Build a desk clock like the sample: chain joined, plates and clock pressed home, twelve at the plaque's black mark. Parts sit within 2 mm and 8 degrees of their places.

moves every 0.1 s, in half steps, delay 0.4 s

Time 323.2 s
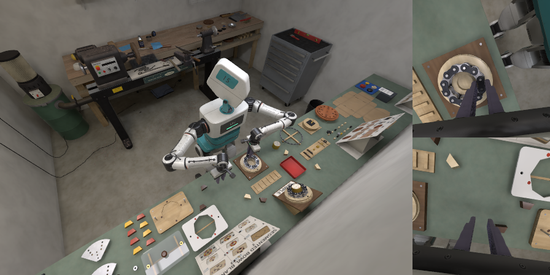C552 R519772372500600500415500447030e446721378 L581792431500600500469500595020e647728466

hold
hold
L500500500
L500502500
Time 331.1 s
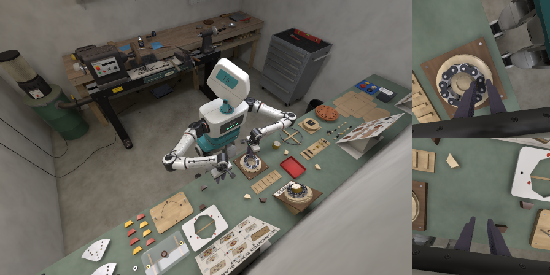C552 R519772372500600500415500447030e446721378 L581793431500600500469500595020e647729466

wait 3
L500504500
L500506500
L502510500
L500512500
L500518500
L500522500
hold
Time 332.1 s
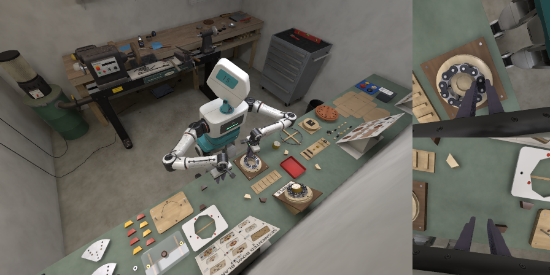C552 R519772372500600500415500447030e446721378 L581793431500600500469500595020e647729466

hold
hold
L502516500
L502510500
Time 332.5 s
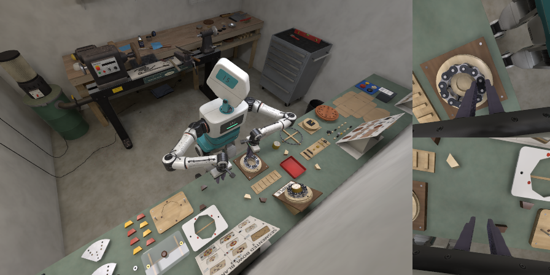C552 R519772372500600500415500447030e446721378 L581794431501600500469500595020e647730466

L502506500
L502504500
L500500500
hold
L500496500
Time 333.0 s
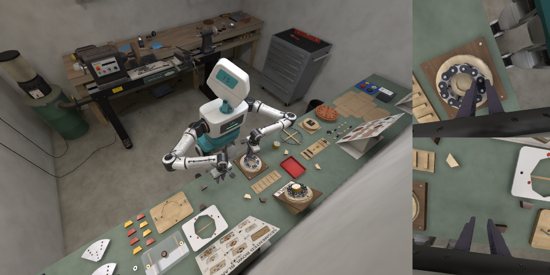C552 R519773372500600500415500447030e446721378 L581794431500600500469500595020e647730466

L500494500
hold
hold
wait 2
L500498500
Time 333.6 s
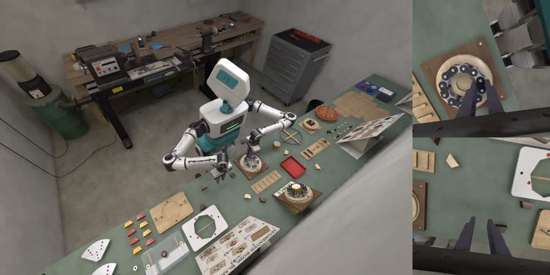C552 R519772372500600500415500447030e446721378 L581794431500600501469500595020e647730466

L500498500
hold
hold
L500494500
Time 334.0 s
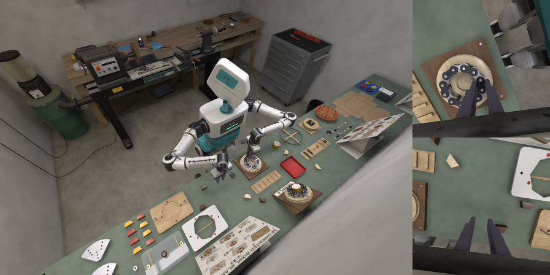C552 R519772372500600500415500447030e446721378 L581793431500600500469500595020e647729466

L500486500
L500480500
L500478500e498480500
Re500494500
hold
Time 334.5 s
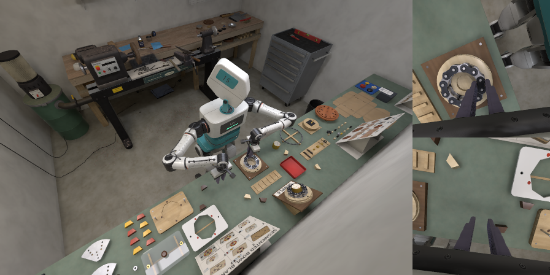C552 R519772372500600500415500447030e446721378 L581792431500600500469500595020e647728466

L500508500
L500514502
L500512500
L500510500
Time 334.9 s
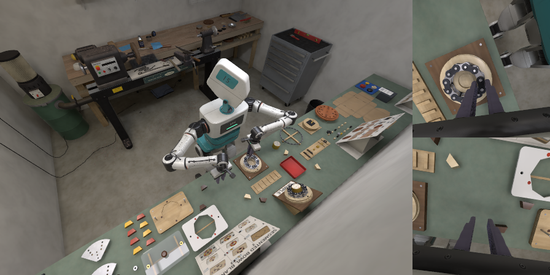C552 R519772372500600500415500447030e446720378 L581788431500600500469500595020e647725466

L500508500
hold
L500504500
L500504500
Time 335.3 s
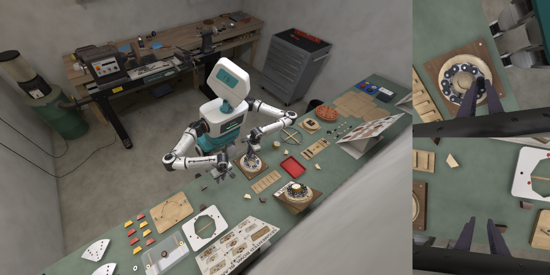C552 R519772372500600500415500447030e446720378 L581791431500600500469500595020e647727466

L500504500
L500504500
L500504500
hold
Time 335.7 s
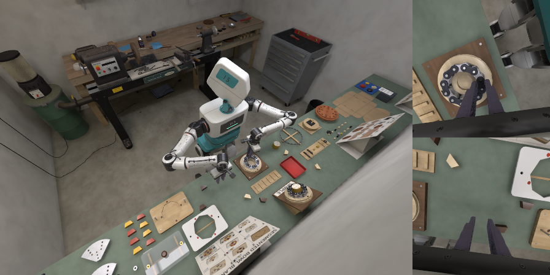C552 R519772372500600500415500447030e446720378 L581792431500600500469500595020e647727466

L500502500
hold
hold
L500500500
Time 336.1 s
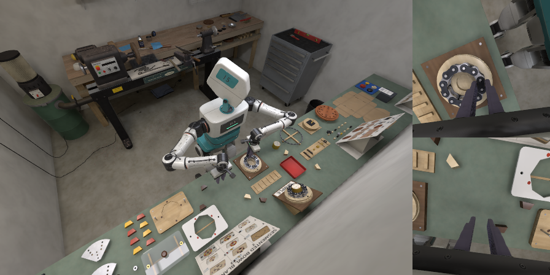C552 R519772372500600500415500447030e446720378 L581793431500600500469500595020e647727466

L500498500
hold
L500500500
L500502500
L500504500
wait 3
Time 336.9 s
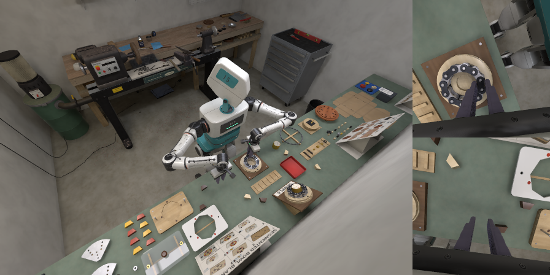C552 R519772372500600500415500447030e446720378 L581793431500600500469500595020e647727466

hold
hold
L500502500
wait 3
L500500500500500500514
L500500500500500500506
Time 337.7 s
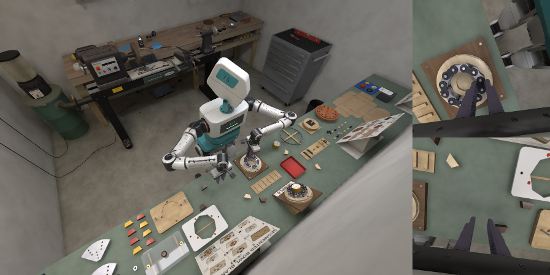C552 R519772372500600500415500447030e446720378 L581793431500600500469500595020e647728466

hold
hold
hold
hold
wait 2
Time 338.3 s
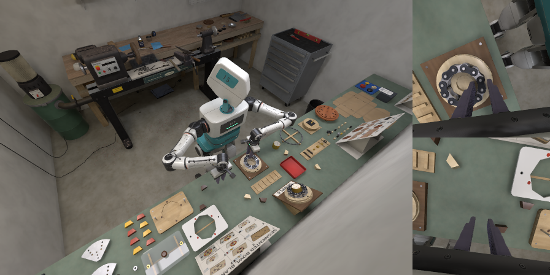C552 R519772372500600500415500447030e446720378 L581793431500600500469500595034e647728466

L500498500
L500496500
L500494500
L500492500
hold
L500498500
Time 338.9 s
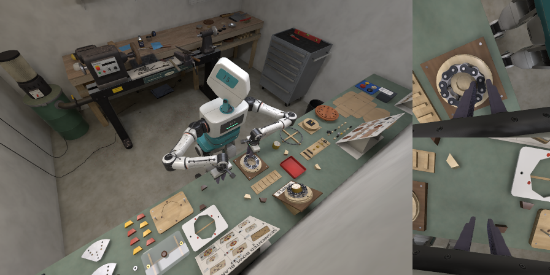C552 R519772372500600500415500447030e446720378 L581793431500600500469500595026e647728466

hold
hold
L500500500500500500485
hold
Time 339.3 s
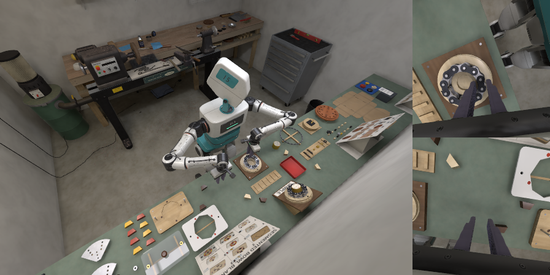C552 R519772372500600500415500447030e446720378 L581792431500600500469500595026e647727466

hold
hold
hold
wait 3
L500502500
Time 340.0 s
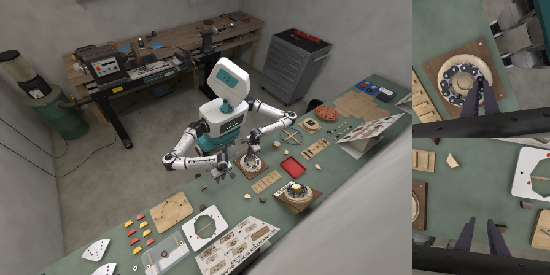C552 R519772372500600500415500447030e446720378 L581792431500600500469500595011e647727466

L500506500
L500508500
L500508500
L500508500
L500510500
L500514500
L500518500
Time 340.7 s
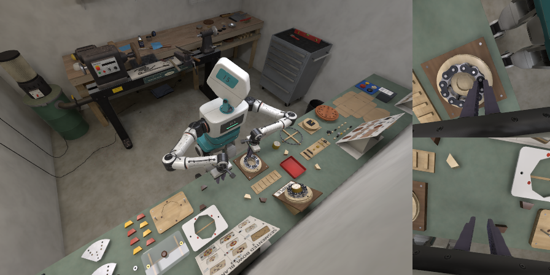C552 R519772372500600500415500447030e446720378 L581793431500600500469500595011e647728466

L500522498
L500526498
L500530498
hold
L500532500
hold
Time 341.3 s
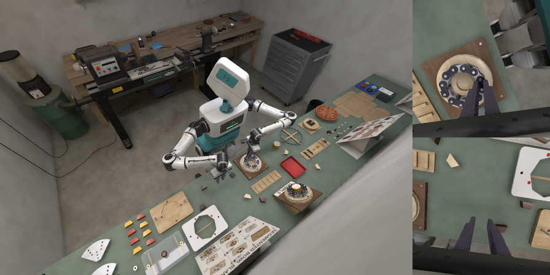C552 R519772372500600500415500447030e446720378 L581793431501600500469500595011e647728466

hold
L500524500
L500516500
L500510500
L500504500
L500500500
L500496500
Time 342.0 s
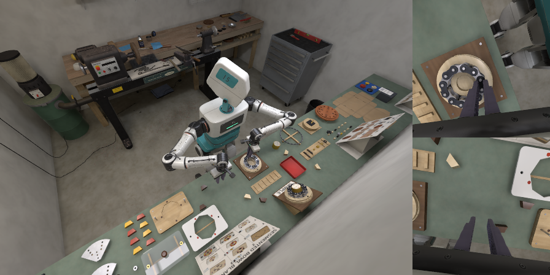C552 R519773372500600500415500447030e446720378 L581793431501600500469500595011e647728466

hold
L500498498
hold
hold
L500500500500500500516
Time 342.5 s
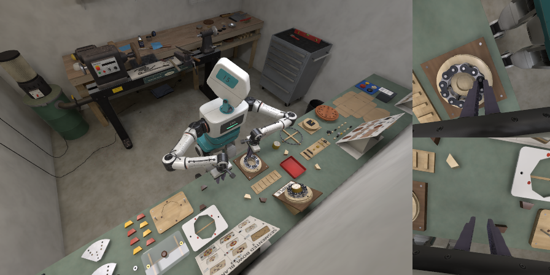C552 R519772372500600500415500447030e446720378 L581792431500600500469500595011e647728466

hold
hold
hold
hold
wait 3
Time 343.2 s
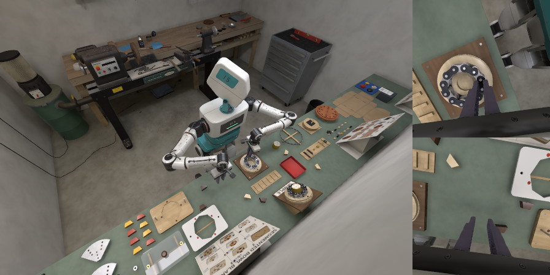C552 R519772372500600500415500447030e446720378 L581792431500600500469500595012e647728466

hold
L500502500
L500506500
L500508500
L500506500
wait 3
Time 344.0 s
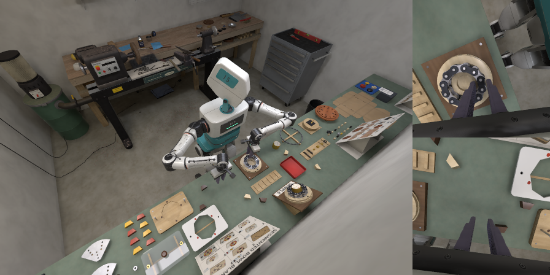C552 R519772372500600500415500447030e446720378 L581793431500600500469500595027e647728466

L500500500500500500473
hold
hold
hold
hold
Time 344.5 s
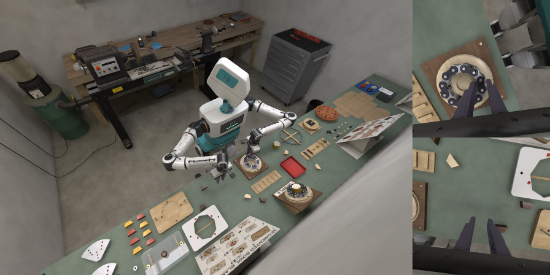C552 R519772372500600500415500447030e446720378 L581794431500600500469500595027e647728466

hold
hold
L500498500
hold
L500496500
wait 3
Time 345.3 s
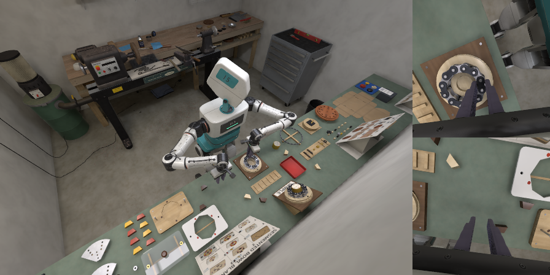C552 R519772372500600500415500447030e446720378 L581793431500600500469500595020e647728466

L500496500
hold
hold
hold
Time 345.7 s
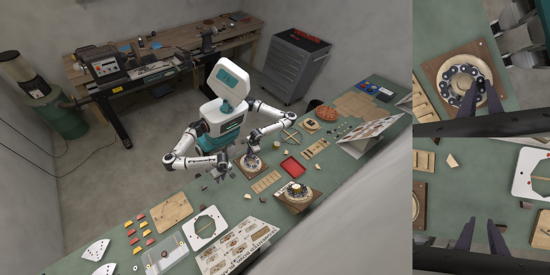C552 R519772372500600500415500447030e446720378 L581793431500600500469500595020e647728466

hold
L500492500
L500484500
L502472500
